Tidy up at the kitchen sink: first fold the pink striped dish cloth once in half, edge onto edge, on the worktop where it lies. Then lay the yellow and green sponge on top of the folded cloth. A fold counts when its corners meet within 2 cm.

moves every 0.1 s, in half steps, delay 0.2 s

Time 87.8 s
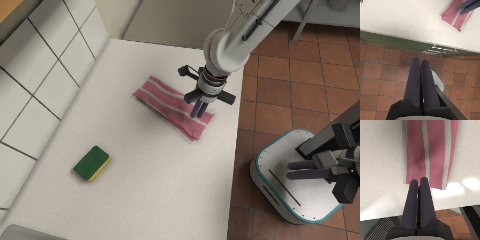C560 R502642337474596492486505599009e578504358 L552617283453587517489475596009e652519218

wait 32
R506516500500508500500
R512534499502514499500
R514540496502514499500
R512538497502512499500 L502500499
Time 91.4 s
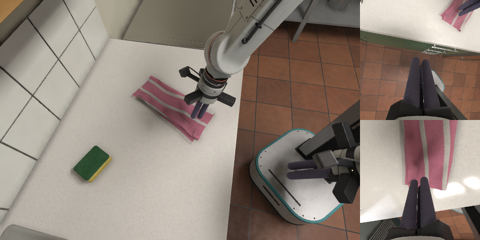C560 R503645337474596493490505599009e578504357 L552617283453587517489475596009e652519218

R508532500502508499500
R504524501502504501516
R495510497506500498500
R490500492511500495528
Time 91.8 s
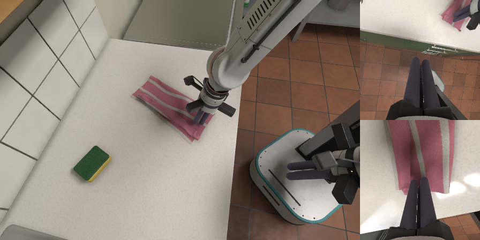C560 R504653337474597496498503600009e575509350 L552617283453587517489475596009e652519218

R487502491511500495500
R489502491507500496518
R487500491505500497500
R488502493505500497519
